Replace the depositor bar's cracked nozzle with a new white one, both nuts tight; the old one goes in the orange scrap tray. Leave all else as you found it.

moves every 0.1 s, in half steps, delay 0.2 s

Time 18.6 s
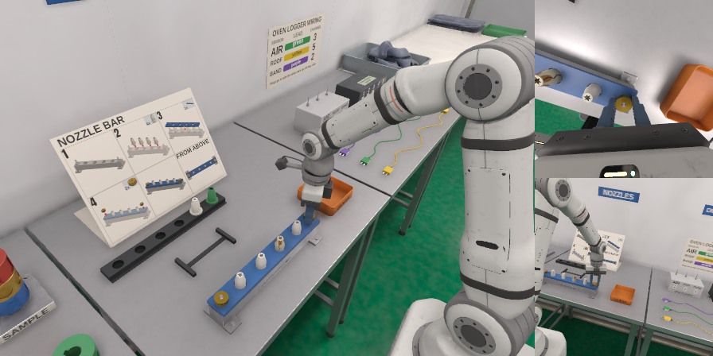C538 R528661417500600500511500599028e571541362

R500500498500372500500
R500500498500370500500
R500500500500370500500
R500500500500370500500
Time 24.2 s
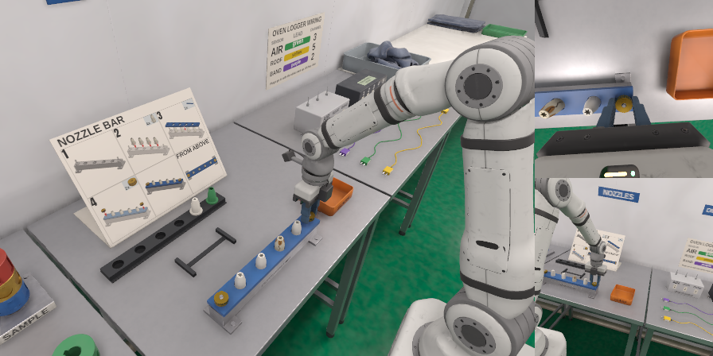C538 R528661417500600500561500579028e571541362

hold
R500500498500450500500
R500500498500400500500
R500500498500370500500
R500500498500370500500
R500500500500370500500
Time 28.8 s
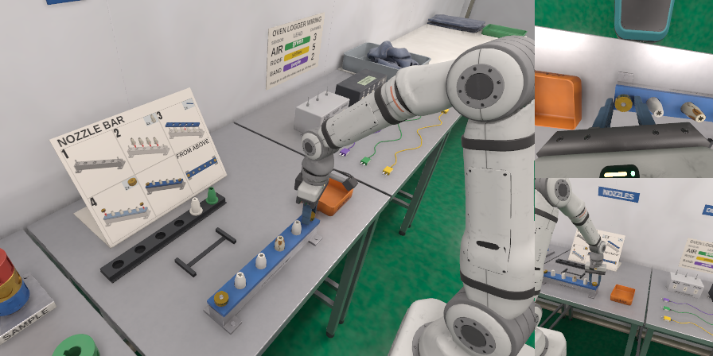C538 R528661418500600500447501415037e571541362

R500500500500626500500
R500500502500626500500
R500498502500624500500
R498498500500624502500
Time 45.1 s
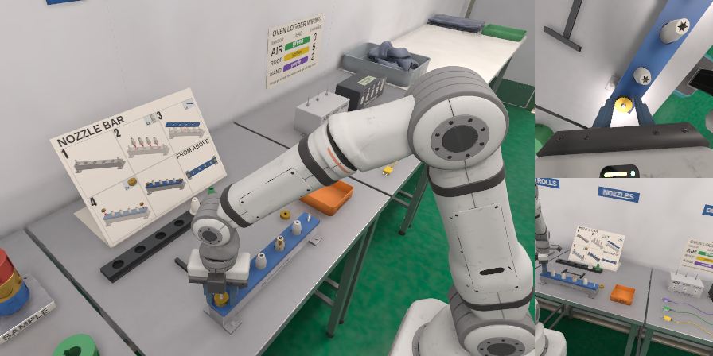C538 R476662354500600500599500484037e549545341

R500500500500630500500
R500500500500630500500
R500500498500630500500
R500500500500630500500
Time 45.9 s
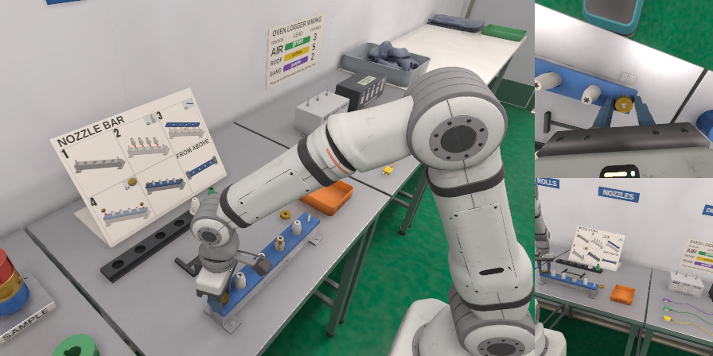C538 R477662355500600500463501407037e548545341

R500498500500628500500
R500498500500630500500
R500500500500630502500
R500500500500630502500
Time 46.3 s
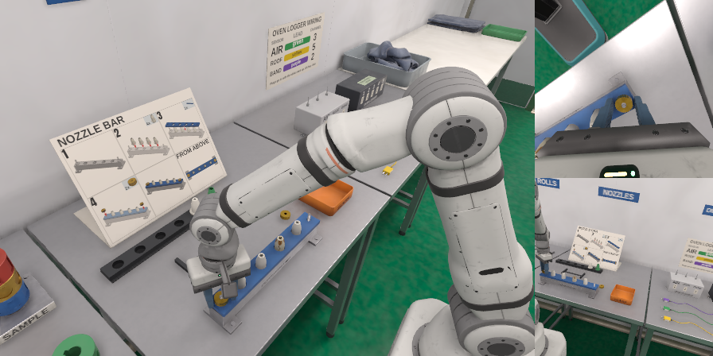C538 R477662355501600500405501470037e548545341

R500498500500630500500
R500498500500630500500
R500500500500630500500
R502500498500630500500
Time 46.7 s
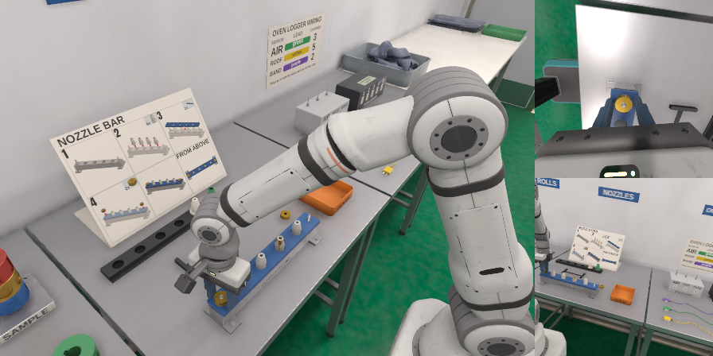C538 R477662355500600500417500556037e548545341

R500500498500622500480
R500500500500580500500
R500500500
hold
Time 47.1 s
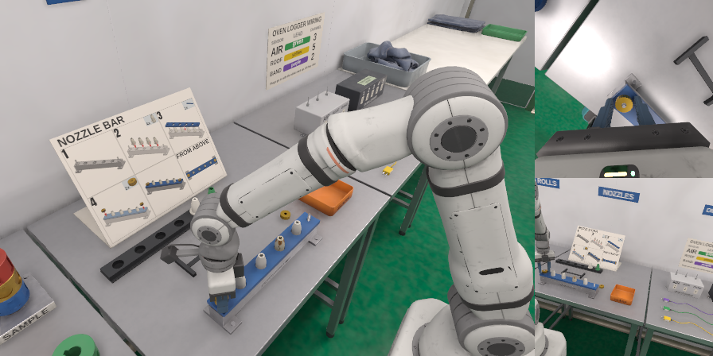C538 R477662354500600500487500599037e548545341

hold
hold
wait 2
R500500500500452500500
R500500500500402500500
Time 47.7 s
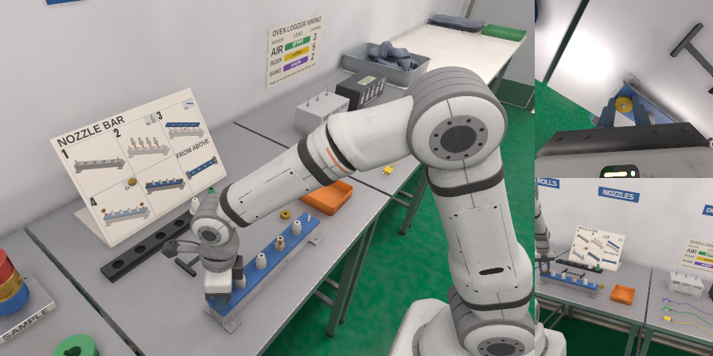C538 R477662354500600500493500600029e548545341

R500500500500372500500
R500500500500370500500
R500498500500370500500
R500498500500372500500
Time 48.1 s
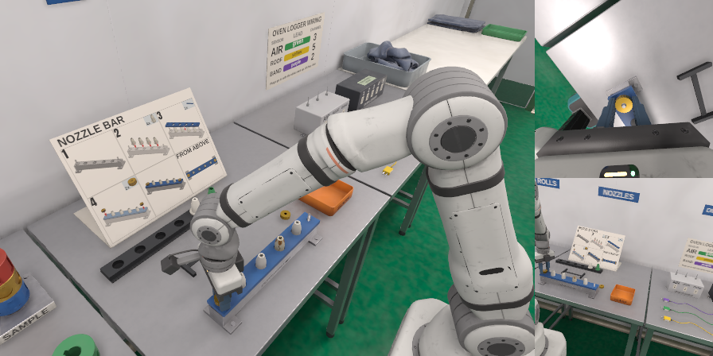C538 R477662354500600500443500582029e548545341

R500498500500372500500
R500498500500370500500
R500498500500370500500
R500500500500370500500
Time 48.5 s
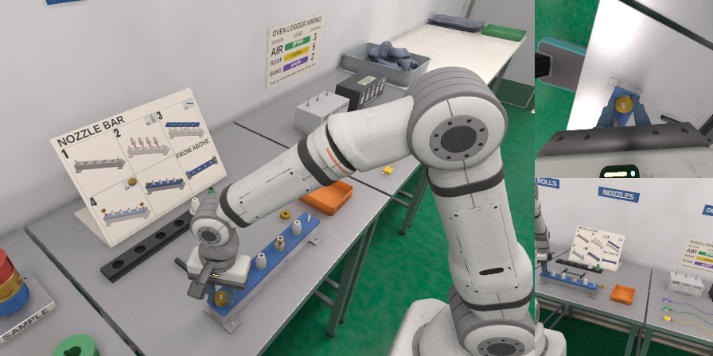C538 R477662355500600500402500519029e548545341

R500500502500370500500
R500500502500370500500
R500500502500372500500
R498500500500372500500
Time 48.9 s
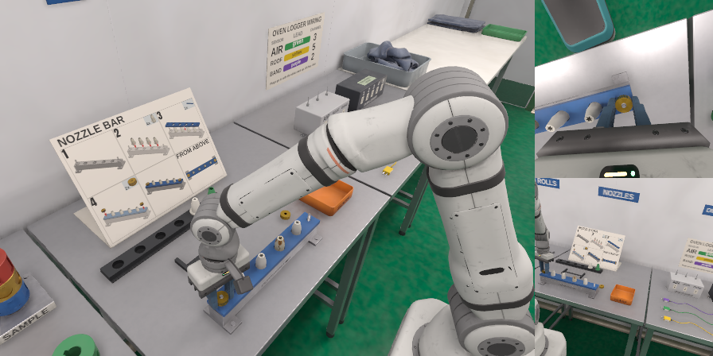C538 R477662355500600500431500427029e548545341

R498500500500370500500
R498500500500370500500
R498498500500370498500
R498498500500370498500
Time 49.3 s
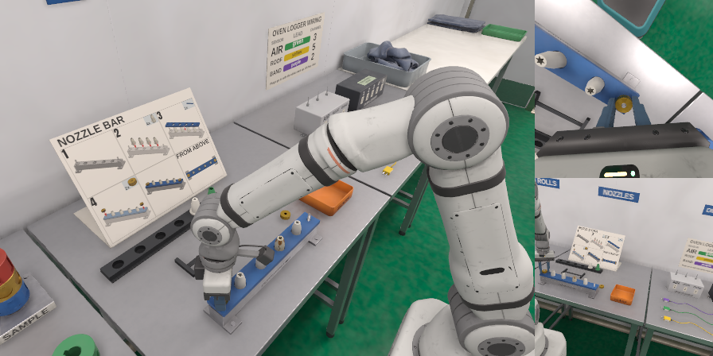C538 R476662355500600500513500401029e548545341

R500498500500370500500
R500500500498370500500
R500500500500370500500
R500500500500372500500
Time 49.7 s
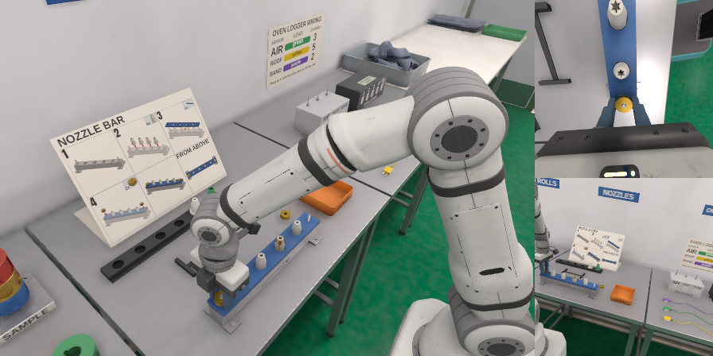C538 R476661354500600501585500448028e548545341

R500500500500372500500
R500500500500370500500
R500500500500370498500
R500500500500378498514
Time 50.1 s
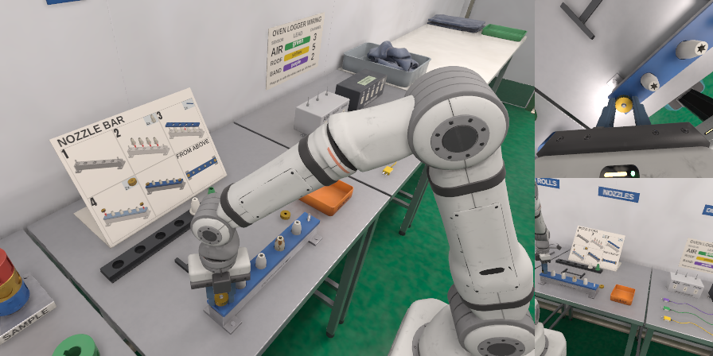C538 R476661354500600500594500533028e549545341

R502500500500420500508
R502500500500466500500
hold
R500500500500508500500
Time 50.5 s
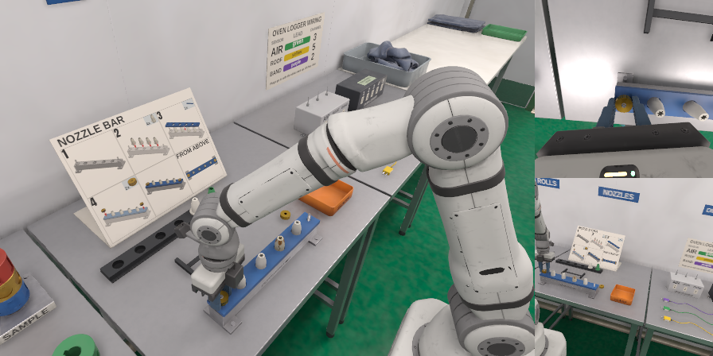C538 R477661354500600500547500588029e549545341

R500498500500550500500
R500498500500596500500
R498498502500624500500
R498500502500628500500
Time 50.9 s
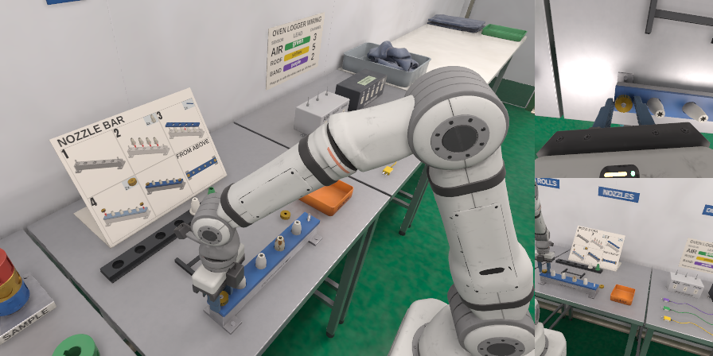C538 R477661354500600500552500586036e549545341

R500500500500630500500
R500500500500630500500
R500498500500630500500
R500498500500630500500
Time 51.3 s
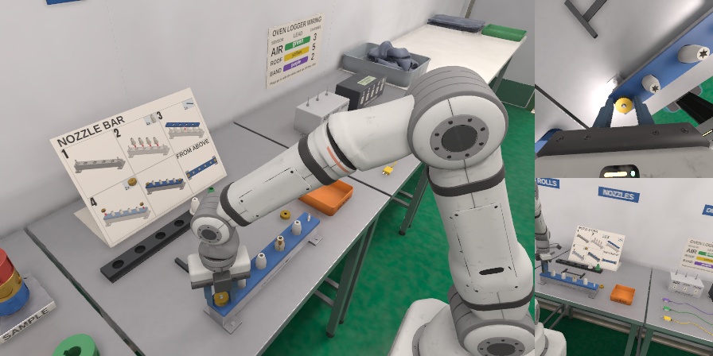C538 R476661354500600500599500516036e549545341

R500500500500630500500
R500500498500630500500
R500500500500628500500
R500500500500628500500
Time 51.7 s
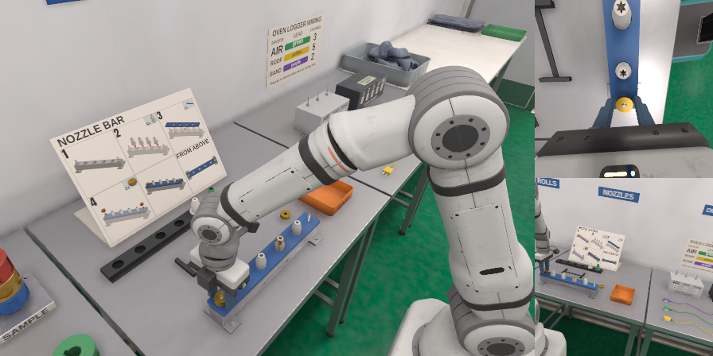C538 R476661355500600500581500442036e549545341

R502500500500630500500
R502500500500630500500
R502500500500630500500
R500500500500630500500
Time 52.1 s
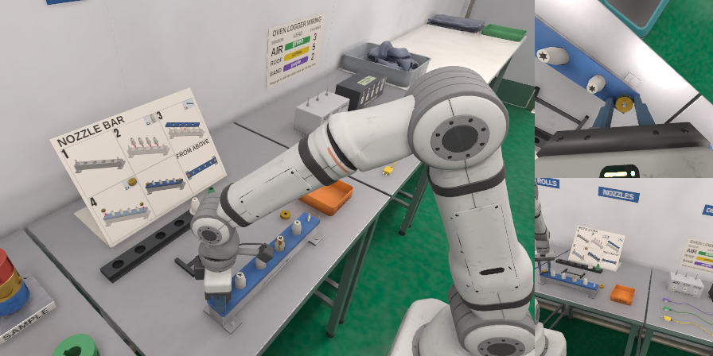C538 R476661355500600501495501400036e549545341

R500500500500630500500
R500498498500630500500
R500498500500630500500
R500500500500628500500
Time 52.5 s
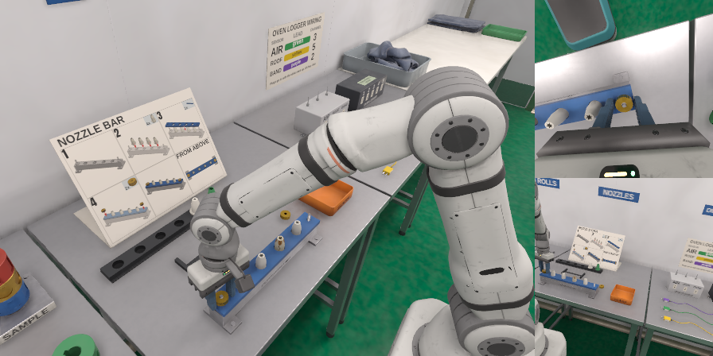C538 R477661355500600501419501441036e549545341

R502502500500628500500
R502500500500630502500
R500498500500630502500
R500498500500630500500
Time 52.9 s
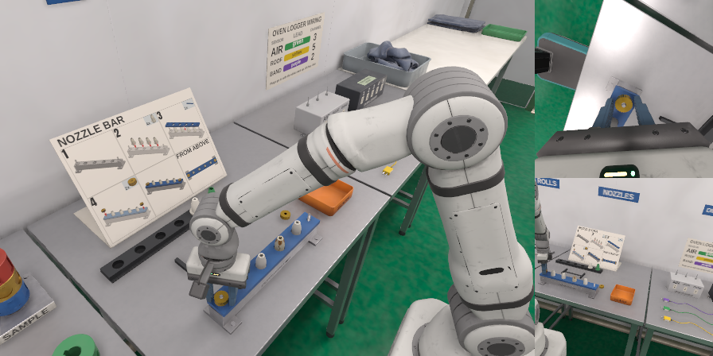C538 R477661355501600500403501526036e548545341

R500500500500630500500
R500500500500622500481
R500500500500580500500
R500500500500534500500
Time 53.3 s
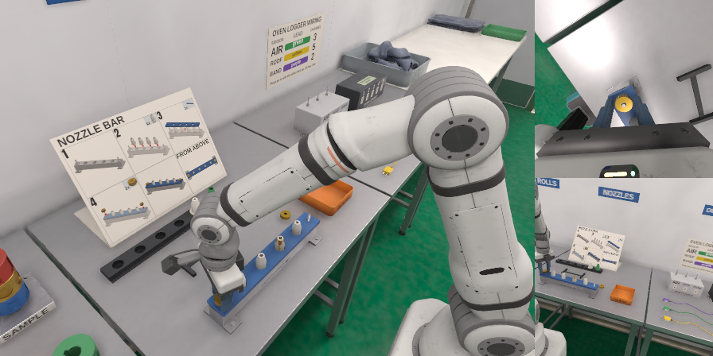C538 R477661354500600500460500592036e549545341

hold
hold
hold
hold
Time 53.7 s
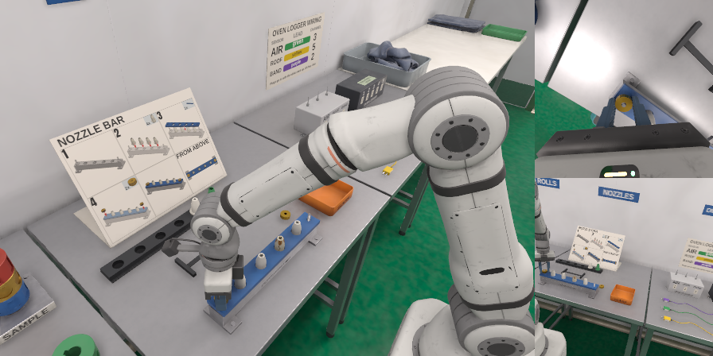C538 R477661354500600499494501600029e549545341

hold
R500500500502450500500
R500500500500400500500
R500500500500372500500
R500500500500372500500
R500500500500370500500
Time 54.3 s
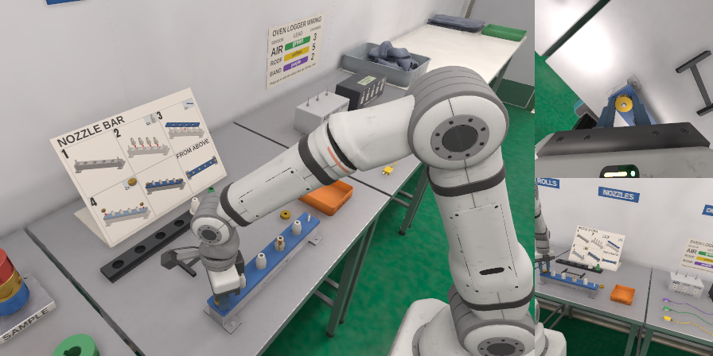C538 R477661354500600500454500589029e549545341

R500500500500370500500
R500500500500370500500
R500500500500370500500
R500500500500370500500
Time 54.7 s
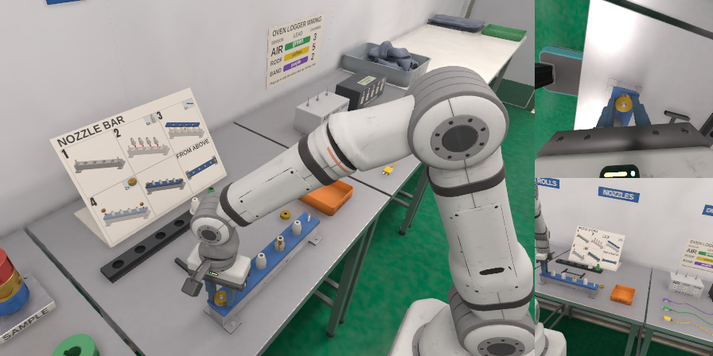C538 R477661355500600500402500520029e549545341

R500500500500370500500
R500500500500370500500
R500500500500370500500
R500500500500370500500
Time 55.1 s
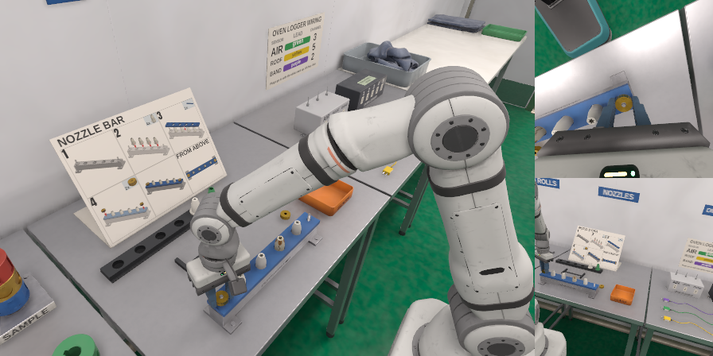C538 R477661355500600500423500436029e549545341

R502500500500370498500
R502500500500370498500
R502500502500370498500
R502500502500370500500
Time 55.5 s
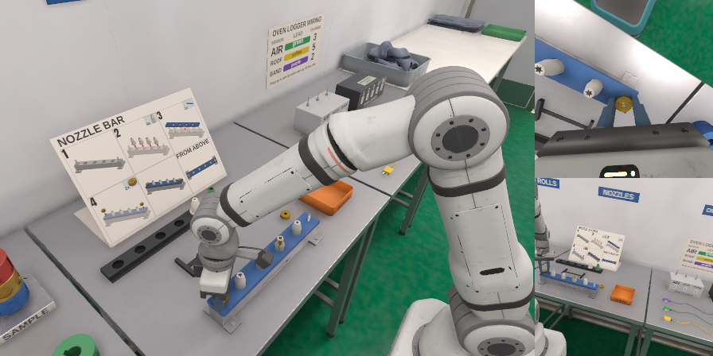C538 R476661355500600500502500400029e549545341

R502500502500370500500
R502500502500370498500
R502500502500370498500
R502500502500370500500
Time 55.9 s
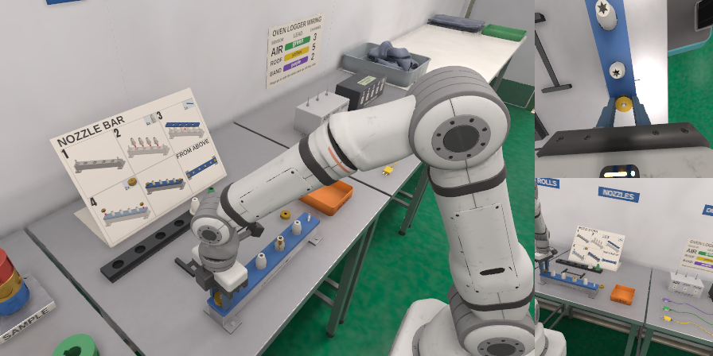C538 R476661354500600500579500439029e549545341

R500500502500370500500
R500500502500370498500
R500500502500370500500
R500500502500372500500
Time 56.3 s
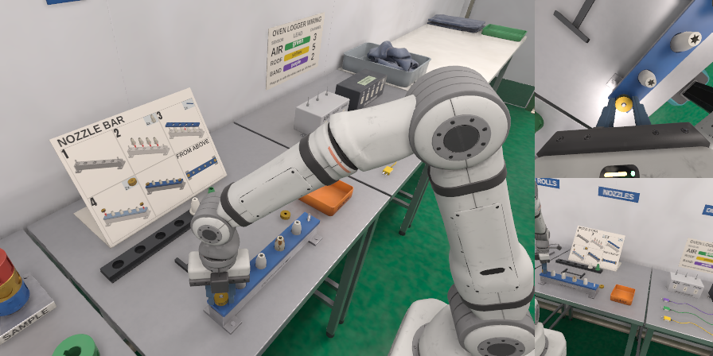C538 R476661354500600500599500512029e549545341

R500500502502380500514
R500500502502420500508
R500500502500464500500
hold
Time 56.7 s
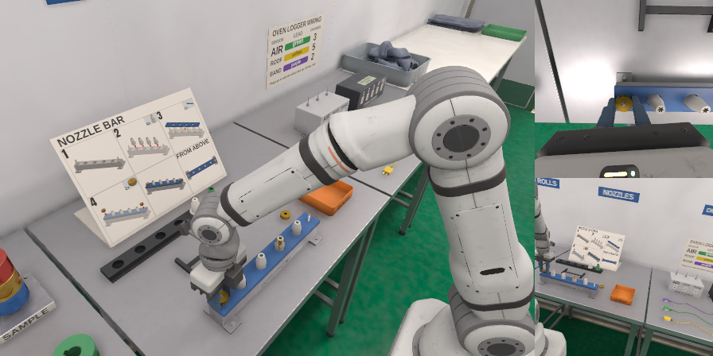C538 R477661354500600500555500584029e549545341

R500500500500508500500
R500500500502550500500
R500500500502596500500
R500500500500624500500
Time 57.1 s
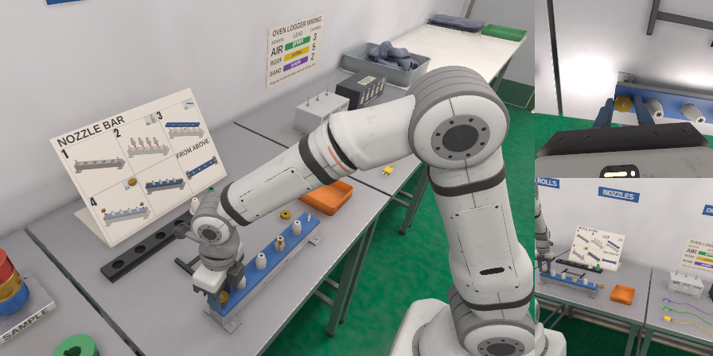C538 R477661354500600500544500590037e549545341

R500498500500630500500
R500498500500630500500
R500500498500630500500
R500500498500630500500
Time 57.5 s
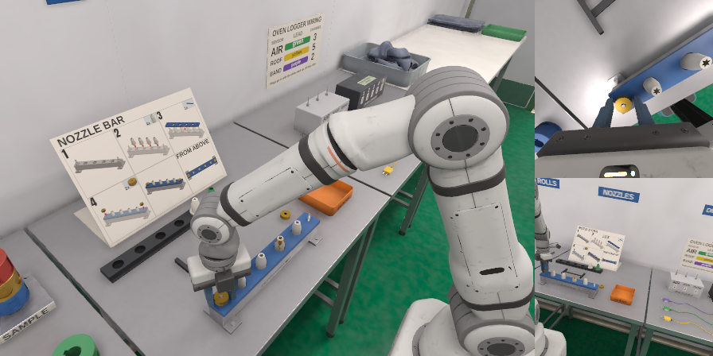C538 R477661354500600500596500528037e549545341

R500500500500630500500
R500498502502630500500
R500500502500630500500
R500500500500628500500
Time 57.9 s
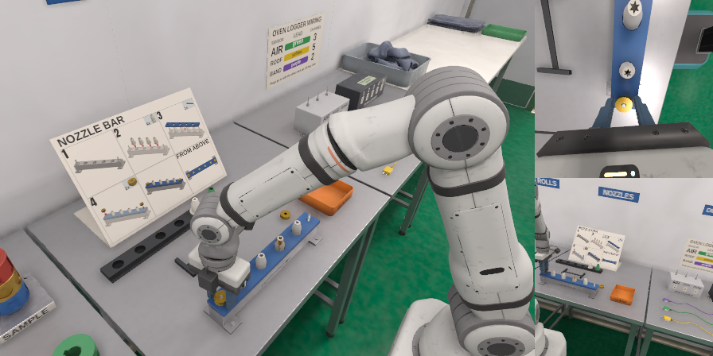C538 R476661355500600500582500442037e549545341

R500500500500628500500
R500500498500630500500
R500500498500630500500
R502500500500630500500
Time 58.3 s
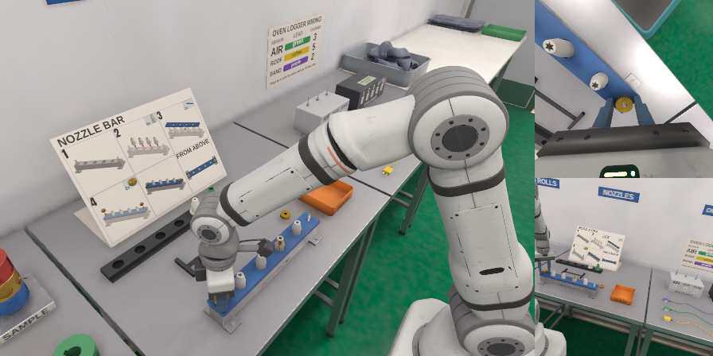C538 R476661355500600500507500400037e549545341

R500500500500630500500
R500500500500630500500
R500500500500630500500
R500500500500630500500
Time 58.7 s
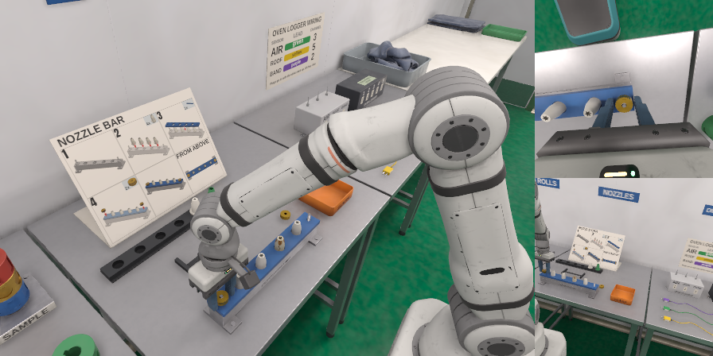C538 R477661355500600500426500432037e549545341

R500500500500630500500
R500500500500628500500
R500498500502628500500
R500498500502630500500
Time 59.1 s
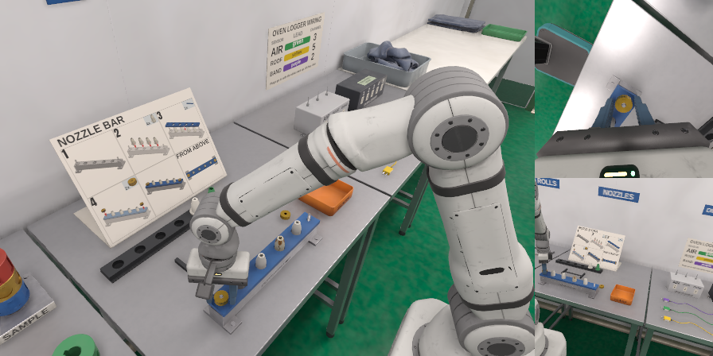C538 R477661355501600500401501515037e549545341

R500498500500630502500
R500500500500630502500
R500500500500622500481
R500500500500580500500
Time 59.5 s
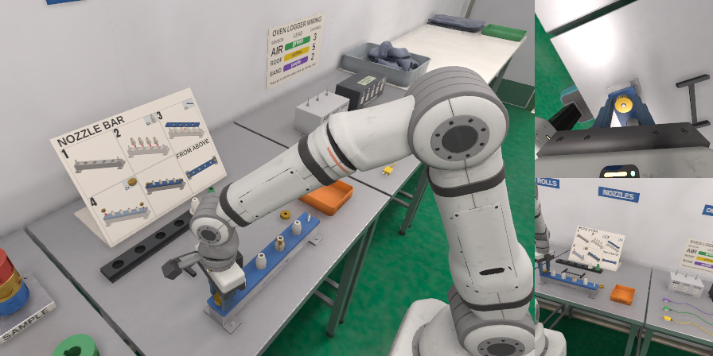C538 R477661354500600500449500586037e549545341

R500500500500534500500
hold
hold
hold
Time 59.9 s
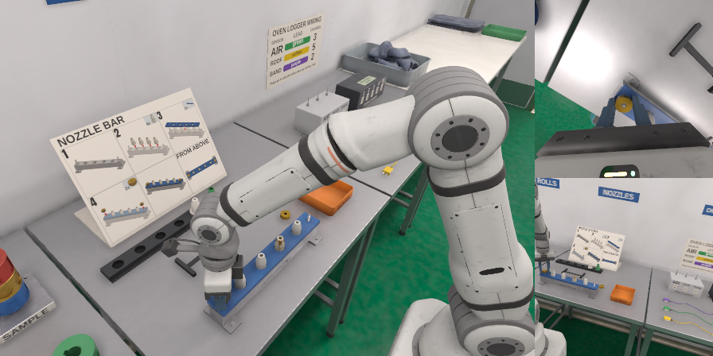C538 R477661354500600500494500600029e549545341

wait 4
R500498502
hold
hold
R500498502500450500500
R500498502500400500500
R500498502500372500500
R500498502500370500500
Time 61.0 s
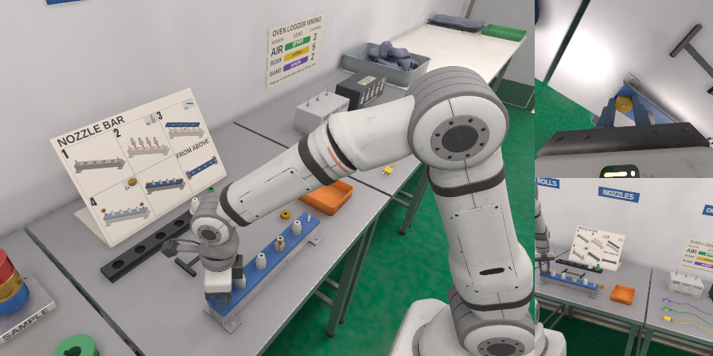C538 R477661354500600500493500600029e549545341

R500498502500370500500
R500498502500368500500
R498498502500368500500
R498498502500368500500
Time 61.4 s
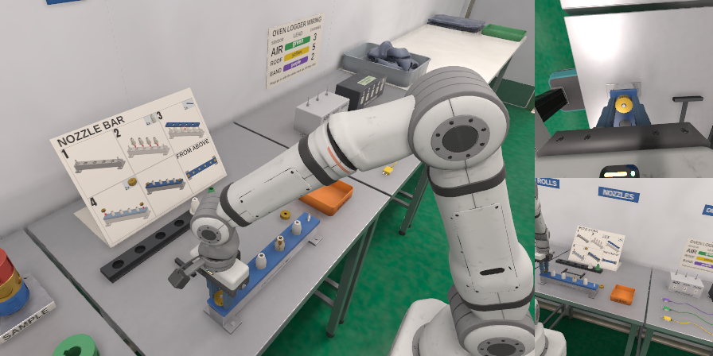C538 R477661354500600500420500560029e549545341

R498498502500370500500
R498498502500370500500
R498498502500370500500
R498498502500368500500
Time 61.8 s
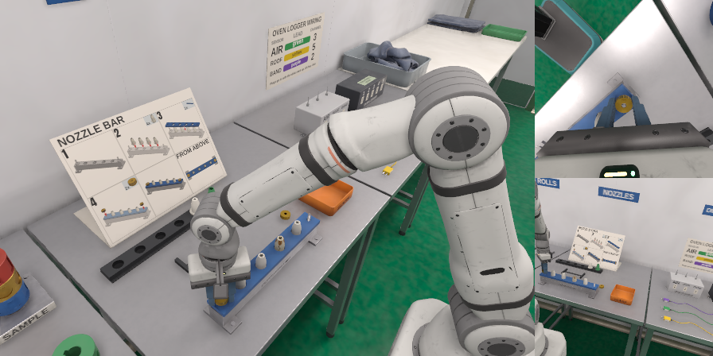C538 R477661355500600500406500465029e549545341

R498498502500368500500
R498498502500368500500
R498498502500370500500
R498498502500370500500
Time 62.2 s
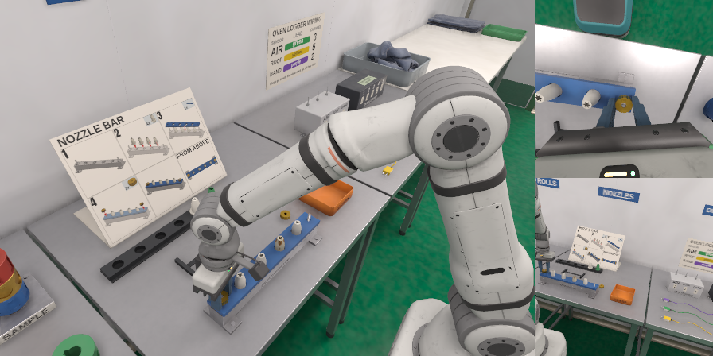C538 R477661355500600500458500409029e549545341

R498498502500368500500
R500498502500368500500
R500498500500368500500
R500498500500370500500
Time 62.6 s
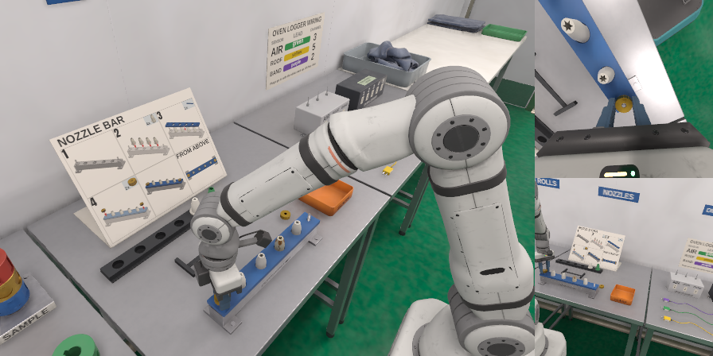C538 R476661355500600500554500416029e549545341

R500498500500370500500
R500498500500370500500
R500498500500370500500
R500498500500370500500
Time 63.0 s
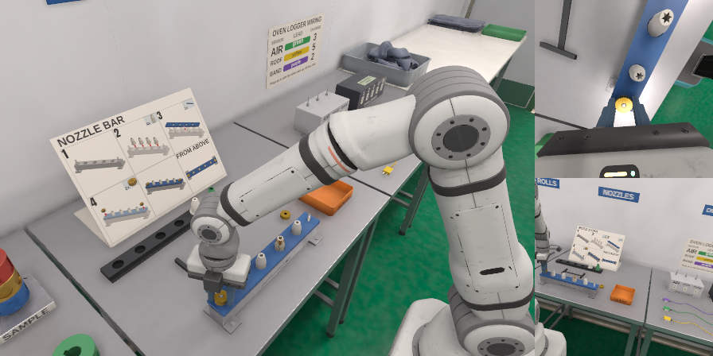C538 R476661354500600500599500490029e549545341

R500498500500370500500
R500498500500378500515
R500498500500420500508
R500498500500466500500
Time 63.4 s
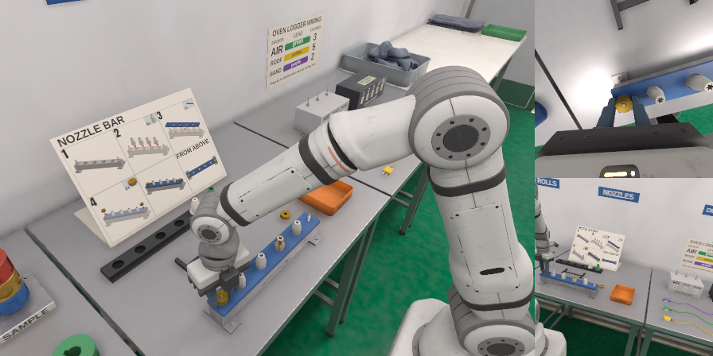C538 R477661354500600500570500571029e549545341

hold
R500500500500508500500
R500500500500550500500
R500500500500596500500
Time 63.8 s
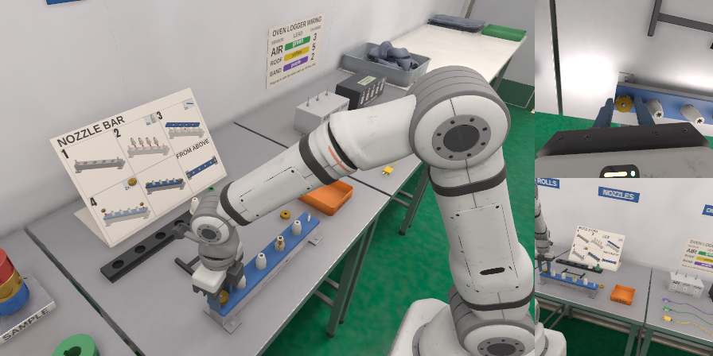C538 R477661354500600500540500591037e549545341

R500498500500624500500
R500500500500630500500
R500500500500630500500
R502500500500630500500
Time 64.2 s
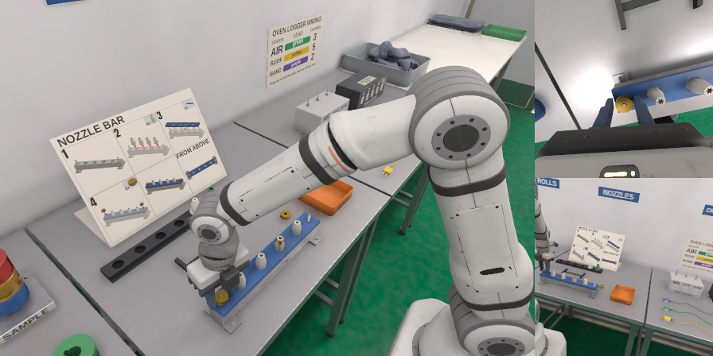C538 R476661354500600500582500558037e549545341

R502500500500628500500
R500500500500628500500
R500500500500630500500
R500498500500630500500
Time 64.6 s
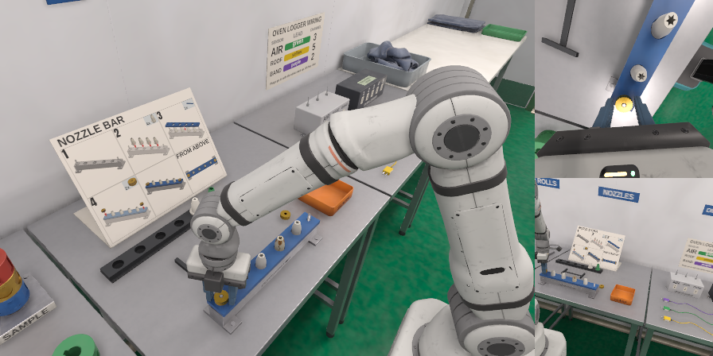C538 R476661354500600500596500473037e549545341

R500498500500630500500
R500498500500630500500
R500500500500630500500
R500500500500630500500
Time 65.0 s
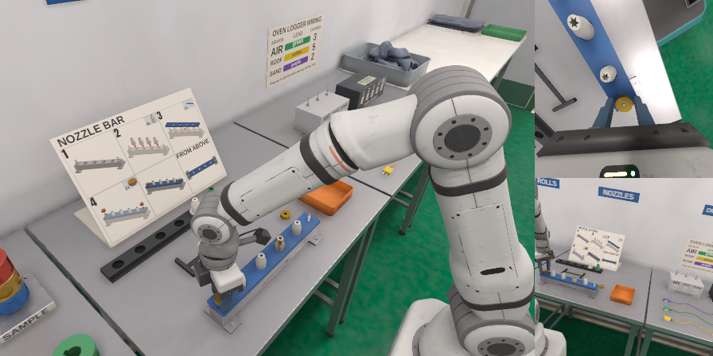C538 R476660355500600500539501408037e549545341

R500500500500630500500
R500500500500630500500
R500500500500628500500
R502498500500628500500
